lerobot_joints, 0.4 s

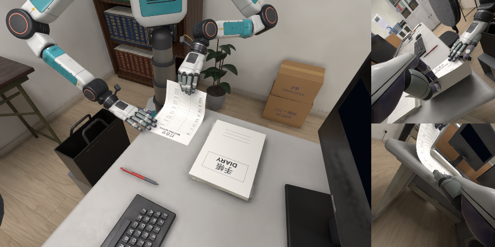R joints -4 62 -48 108 32 0 5, 320 -194 655, 21 24 -95, 66 68 32, 27, tips 55 104 74, 26 140 92, 4 150 96, -18 141 93, -40 120 81. L joints 28 45 -68 136 13 -61 37, 331 9 805, 12 -11 -99, -69 70 -16, 0, tips 17 -39 122, 21 -52 120, 4 -55 123, -12 -66 120, -28 -67 108. Torso joints 388. Camera 947 -186 1273, -67 21 -71, 31 95 -2
{"right_j1.pos": -3.9, "right_j2.pos": 61.9, "right_j3.pos": -47.7, "right_j4.pos": 107.7, "right_j5.pos": 32.5, "right_j6.pos": -0.4, "right_j7.pos": 4.5, "right_grip.pos": 29, "right_thumb_x.pos": 55.2, "right_thumb_y.pos": 103.8, "right_thumb_z.pos": 74.4, "right_index_x.pos": 26.4, "right_index_y.pos": 140.4, "right_index_z.pos": 92.1, "right_middle_x.pos": 4.3, "right_middle_y.pos": 150.2, "right_middle_z.pos": 96.5, "right_ring_x.pos": -17.6, "right_ring_y.pos": 140.9, "right_ring_z.pos": 92.7, "right_little_x.pos": -39.8, "right_little_y.pos": 120.5, "right_little_z.pos": 81.0, "left_j1.pos": 28.2, "left_j2.pos": 45.1, "left_j3.pos": -67.7, "left_j4.pos": 136.4, "left_j5.pos": 13.1, "left_j6.pos": -60.6, "left_j7.pos": 37.0, "left_grip.pos": 0, "left_thumb_x.pos": 17.2, "left_thumb_y.pos": -39.0, "left_thumb_z.pos": 122.3, "left_index_x.pos": 21.3, "left_index_y.pos": -52.2, "left_index_z.pos": 120.0, "left_middle_x.pos": 3.6, "left_middle_y.pos": -55.3, "left_middle_z.pos": 123.0, "left_ring_x.pos": -12.3, "left_ring_y.pos": -65.7, "left_ring_z.pos": 119.8, "left_little_x.pos": -27.6, "left_little_y.pos": -67.3, "left_little_z.pos": 107.9, "t1.pos": 387.7}

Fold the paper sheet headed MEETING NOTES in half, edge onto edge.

{"right_j1.pos": -3.0, "right_j2.pos": 61.9, "right_j3.pos": -48.5, "right_j4.pos": 107.7, "right_j5.pos": 32.7, "right_j6.pos": -1.9, "right_j7.pos": 4.7, "right_grip.pos": 24, "right_thumb_x.pos": 55.2, "right_thumb_y.pos": 103.7, "right_thumb_z.pos": 74.4, "right_index_x.pos": 26.1, "right_index_y.pos": 140.0, "right_index_z.pos": 92.2, "right_middle_x.pos": 5.5, "right_middle_y.pos": 143.0, "right_middle_z.pos": 104.0, "right_ring_x.pos": -17.6, "right_ring_y.pos": 139.3, "right_ring_z.pos": 94.5, "right_little_x.pos": -39.6, "right_little_y.pos": 119.9, "right_little_z.pos": 81.6, "left_j1.pos": 41.3, "left_j2.pos": 32.0, "left_j3.pos": -67.6, "left_j4.pos": 128.1, "left_j5.pos": 31.7, "left_j6.pos": -81.8, "left_j7.pos": 34.1, "left_grip.pos": 1, "left_thumb_x.pos": 17.8, "left_thumb_y.pos": -41.3, "left_thumb_z.pos": 121.4, "left_index_x.pos": 20.6, "left_index_y.pos": -48.8, "left_index_z.pos": 118.8, "left_middle_x.pos": 3.6, "left_middle_y.pos": -55.2, "left_middle_z.pos": 123.0, "left_ring_x.pos": -12.4, "left_ring_y.pos": -66.1, "left_ring_z.pos": 119.8, "left_little_x.pos": -27.5, "left_little_y.pos": -67.7, "left_little_z.pos": 107.9, "t1.pos": 387.6}
